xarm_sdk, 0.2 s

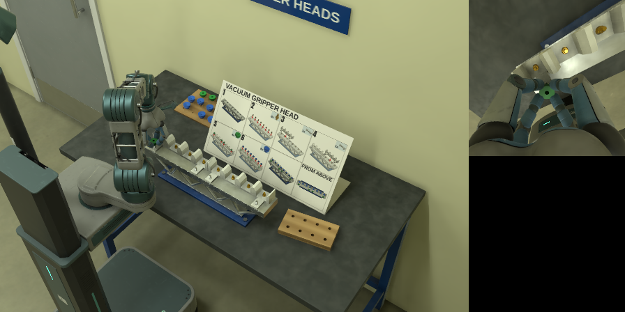R 336 -1 156, 0 -1 -100, -97 -25 0, 22, tips 0 -20 157, 20 0 157, 0 21 157, -21 0 157. Base. Camera -648 -1170 1579, 55 44 -71, 60 -80 -3
arm.set_servo_cartesian([335.7, -1.2, 156.2, -179.9, -0.3, -75.6])
arm.set_gripper_position(119)
arm.move_thumb(0.0, -20.1, 157.2)
arm.move_index(20.2, 0.0, 157.1)
arm.move_middle(0.0, 21.2, 156.8)
arm.move_ring(-21.1, 0.0, 156.7)
base.move(0.0, 0.0, 0.0)

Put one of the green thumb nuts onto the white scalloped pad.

arm.set_servo_cartesian([336.4, -0.5, 153.2, -179.9, -0.3, -75.6])
arm.set_gripper_position(42)
arm.move_thumb(0.0, -9.5, 152.3)
arm.move_index(3.2, 1.0, 148.9)
arm.move_middle(0.0, 3.7, 148.1)
arm.move_ring(-4.1, 1.0, 148.6)
base.move(0.1, 0.0, 0.0)
